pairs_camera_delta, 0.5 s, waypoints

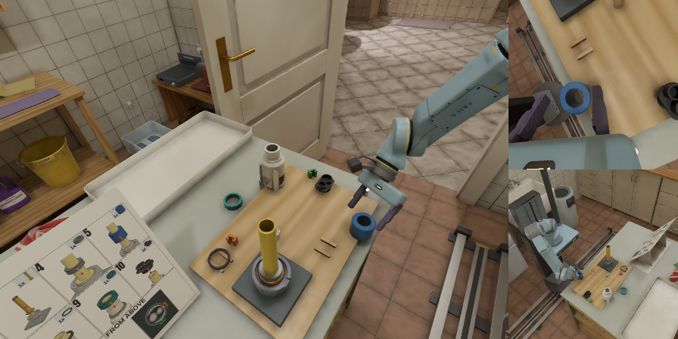R 244 86 643, -50 82 28, -53 -55 65, 69. Camera 603, -9 -73 -68

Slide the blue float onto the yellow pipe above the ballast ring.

position x=+8 y=+32 z=+25 rotation rx=-0.1 ry=+0.4 rz=-0.4
